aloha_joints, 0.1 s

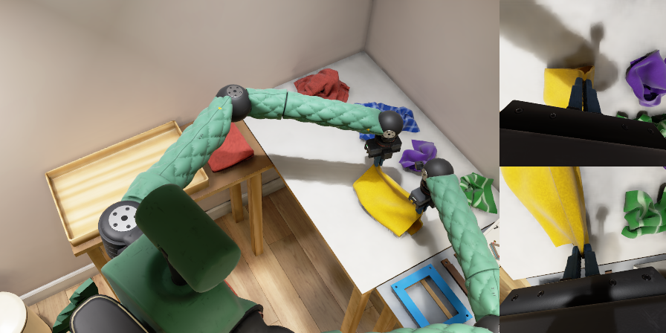R joints 77 43 -84 93 80 -87 -20, 842 -228 108, 0 0 -100, 94 -34 0, 8. L joints 85 18 -96 73 -93 81 -68, 915 -13 96, 0 0 -100, 83 -56 0, 4. Torso joints 690. Base. Camera -148 -445 1620, 40 41 -82, 67 -74 -4
[1.485, 0.316, -1.676, 1.280, -1.618, 1.414, -1.191, 0.04, 1.350, 0.751, -1.466, 1.630, 1.400, -1.527, -0.349, 0.08, 0.690, 0.000, 0.000, 0.000]

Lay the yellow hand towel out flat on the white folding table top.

[1.466, 0.302, -1.682, 1.250, -1.628, 1.399, -1.205, 0.00, 1.350, 0.751, -1.466, 1.630, 1.399, -1.527, -0.349, 0.07, 0.690, 0.000, 0.000, 0.000]
